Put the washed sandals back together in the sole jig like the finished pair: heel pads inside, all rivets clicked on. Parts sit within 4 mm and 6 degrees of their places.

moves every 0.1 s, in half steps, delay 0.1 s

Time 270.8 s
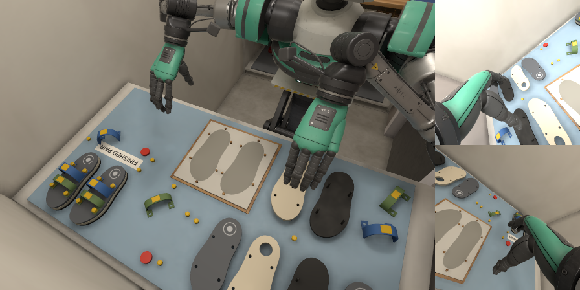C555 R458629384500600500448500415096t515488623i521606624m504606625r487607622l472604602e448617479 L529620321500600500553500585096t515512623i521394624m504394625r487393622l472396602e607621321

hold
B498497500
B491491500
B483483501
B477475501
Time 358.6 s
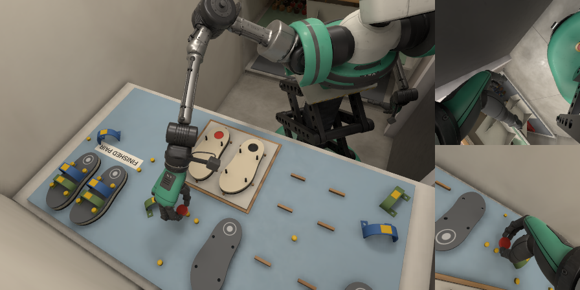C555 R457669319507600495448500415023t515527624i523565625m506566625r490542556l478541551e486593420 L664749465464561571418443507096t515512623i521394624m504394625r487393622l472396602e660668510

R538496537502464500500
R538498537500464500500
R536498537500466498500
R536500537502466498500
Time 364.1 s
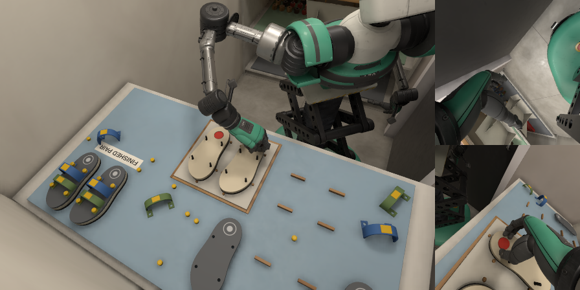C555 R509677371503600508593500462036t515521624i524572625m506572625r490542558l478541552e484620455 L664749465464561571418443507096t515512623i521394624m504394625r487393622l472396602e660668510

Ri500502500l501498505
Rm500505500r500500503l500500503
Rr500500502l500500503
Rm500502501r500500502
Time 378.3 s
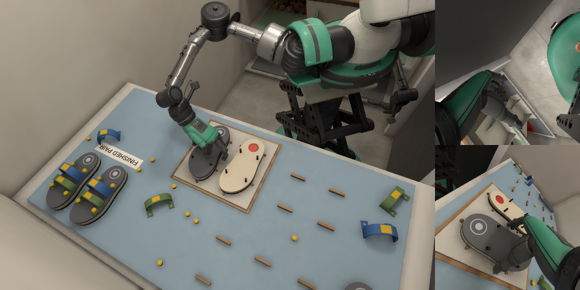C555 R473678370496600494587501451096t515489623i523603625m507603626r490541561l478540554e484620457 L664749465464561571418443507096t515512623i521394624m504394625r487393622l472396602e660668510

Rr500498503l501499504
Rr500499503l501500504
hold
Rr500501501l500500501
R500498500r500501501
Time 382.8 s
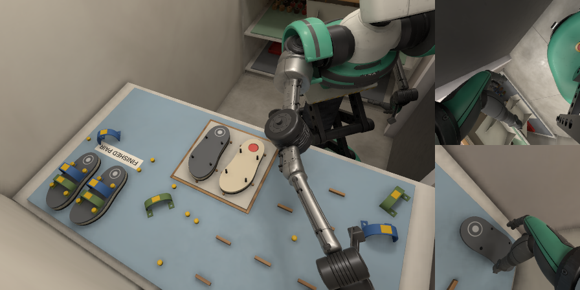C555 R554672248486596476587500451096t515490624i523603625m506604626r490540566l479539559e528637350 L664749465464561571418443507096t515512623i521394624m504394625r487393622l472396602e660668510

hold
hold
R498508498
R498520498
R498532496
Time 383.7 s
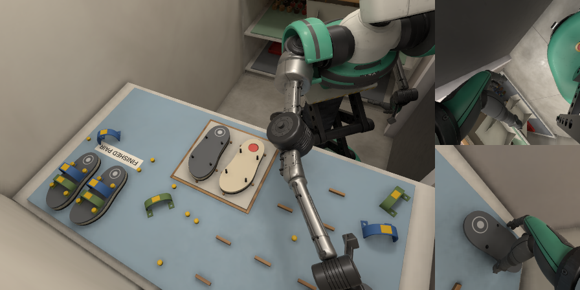C555 R553681247486596476587500451096t515490624i523603625m506604626r490540566l479539559e530640350 L664749465464561571418443507096t515512623i521394624m504394625r487393622l472396602e660668510

R498510500
R500504500
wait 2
Rt500507501i501497500m500496500
hold
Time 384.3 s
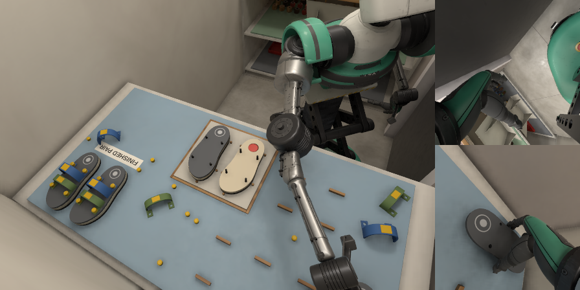C555 R553682247486596476587500451096t515490624i523602625m506604626r490540566l479539559e530641350 L664749465464561571418443507096t515512623i521394624m504394625r487393622l472396602e660668510

Rm500496500
Rt500499500i500505499m500496500
Ri500507498m500496500
Rm500496500
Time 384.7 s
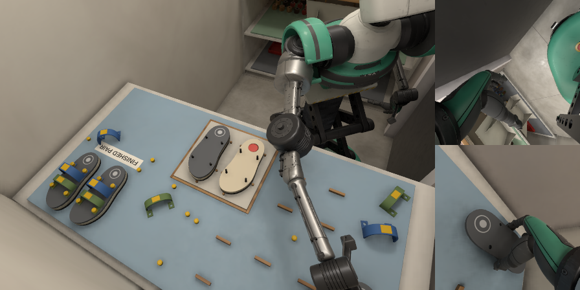C555 R553682247486596476587500451089t515494624i524599627m506598626r490540566l479539559e530641350 L664749465464561571418443507096t515512623i521394624m504394625r487393622l472396602e660668510

Rm500496500
Rm500496500
Rt500501500m501500500
R500498502t500510502i500495502m500497500r500500499l500500499
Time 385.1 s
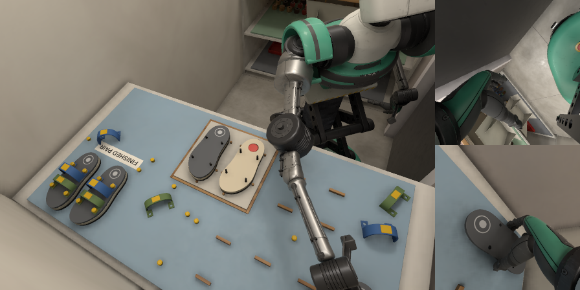C555 R553682247486596476587500451091t515493624i524604625m506595626r490540566l479539559e530641350 L664749465464561571418443507096t515512623i521394624m504394625r487393622l472396602e660668510

R500492502t500519502i499491502m500493499r500500497l500500497
R500486502t500523502i499489503m500489499l501500497
R500478504t500519501m500487499r500500497
R500478504t499518501i500493501m500484499r500500497l501501498
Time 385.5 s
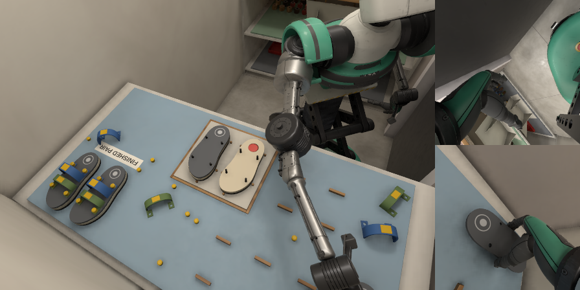C555 R553680248486596476587500451082t516500626i523598627m506597625r490540563l479539557e529640351 L664749465464561571418443507096t515512623i521394624m504394625r487393622l472396602e660668510

R500480502l500500498
R502488502i500494501r500500497l500500498
Ri500496501r500500497l500500498
hold
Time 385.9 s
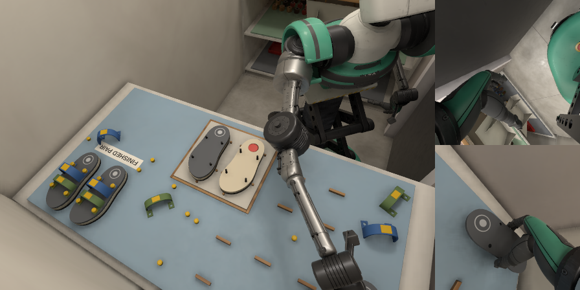C555 R553677248486596476587500451082t516499625i523596627m506596625r490540559l479539554e528640351 L664749465464561571418443507096t515512623i521394624m504394625r487393622l472396602e660668510

Rr500501498l500501498
R500498500
hold
Rr499501499l500501499
R497494508
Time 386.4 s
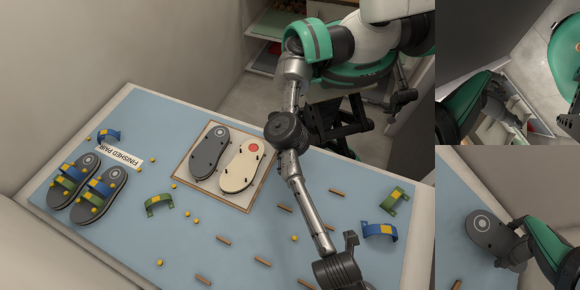C555 R553677248486596476587500451082t516499625i524596627m506596625r491541557l479540552e528640351 L664749465464561571418443507096t515512623i521394624m504394625r487393622l472396602e660668510

R492482519
R484468534r500501499l500501499
R480456550
R472460563e419504539
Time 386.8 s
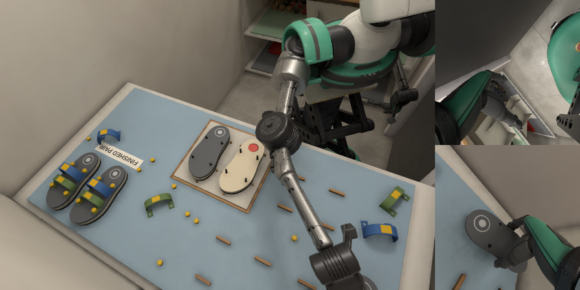C555 R551672253486596476587500451082t516499625i524596627m506596625r490542556l478542551e517642355 L664749465464561571418443507096t515512623i521394624m504394625r487393622l472396602e660668510

R467468571e416502546
R463480576504500498500e419504553
R460490578e425504557
R459496578
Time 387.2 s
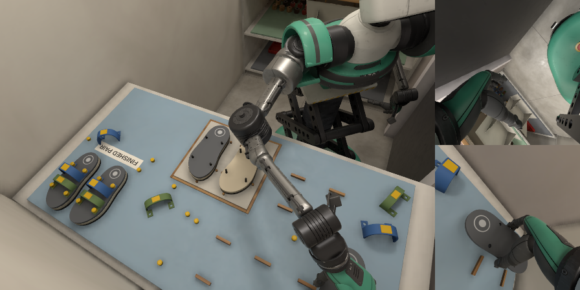C555 R544666268486596476587500451082t516499625i524596627m506596625r490542556l478542551e499643366 L664749465464561571418443507096t515512623i521394624m504394625r487393622l472396602e660669510

R458498580
R458498582504500498500
R456498581
R456498579
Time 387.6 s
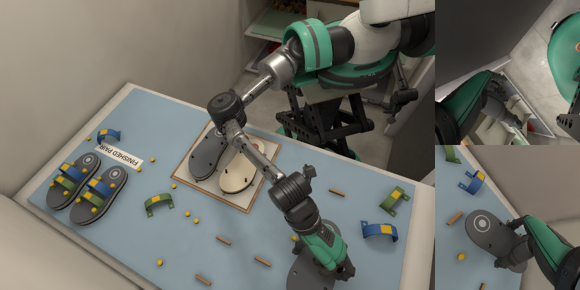C555 R535666285486596477587501451082t516499625i524596627m506596625r490542556l478542551e486640382 L664749465464561571418443507096t515512623i521394624m504394625r487393622l472396602e660669510

R459498578504502498500
R461496576
R461498574
R461496574502500498500
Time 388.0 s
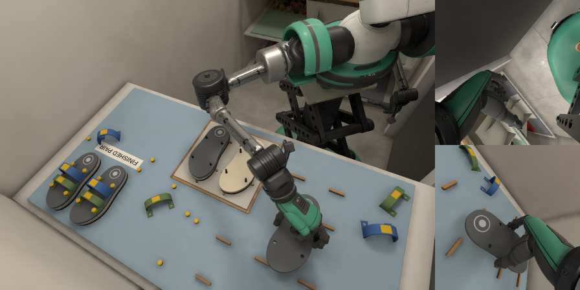C555 R526666302486597478587501450082t516499625i524596627m506596625r490542556l478542551e477631400 L664749465464561571418443507096t515512623i521394624m504394625r487393622l472396602e660669510

R461494576504500497500
R460494578
R459498578e497460590
R459500578
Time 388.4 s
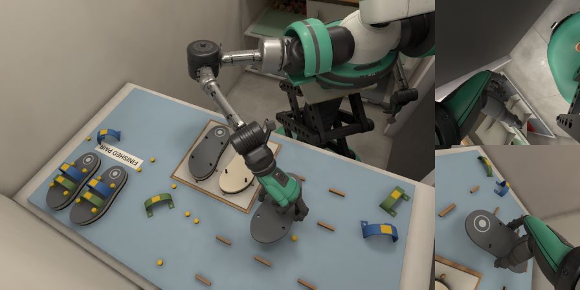C555 R518665318487597480587501450082t516499625i524596627m506596625r490542556l478542551e475620419 L664749465464561571418443507096t515512623i521394624m504394625r487393622l472396602e660668510

R460500578502500498500
R462500578504500498500
R460498578
R461500574
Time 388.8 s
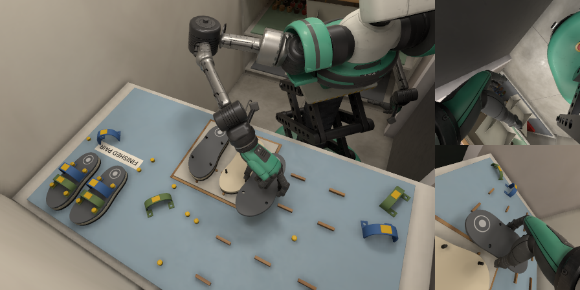C555 R510665335488597481587501450082t516499625i524596627m506596625r490542556l478542551e478615438 L664749465464561571418443507096t515512623i521394624m504394625r487393622l472396602e660668510

R464504568502502500500
R469510561
R474518553
R481522544
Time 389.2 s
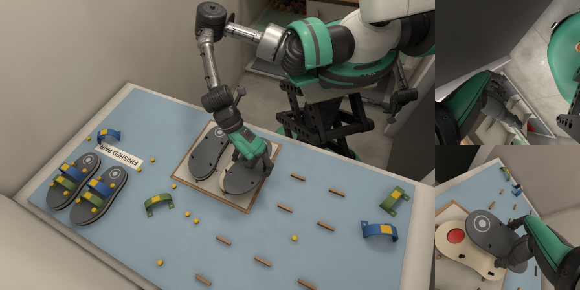C555 R503667349488597481586501449082t516499625i524596627m506596625r490542556l478542551e483615452 L664749465464561571418443507096t515512623i521394624m504394625r487393622l472396602e660668510

R486524533
R492520519
R495516507
R498510500502500500500
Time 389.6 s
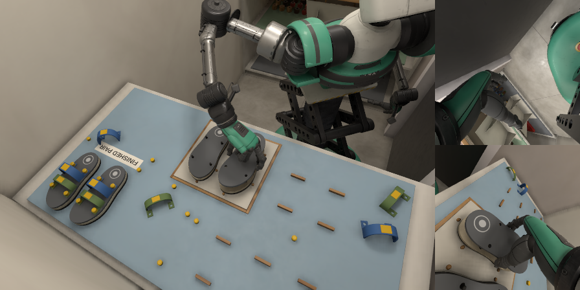C555 R500672355488597481586501449082t516499625i524596627m506596625r490542556l478542551e485616456 L664749465464561571418443507096t515512623i521394624m504394625r487393622l472396602e660668510

hold
hold
hold
R500502500500500498500t499517501m500485500r500501500
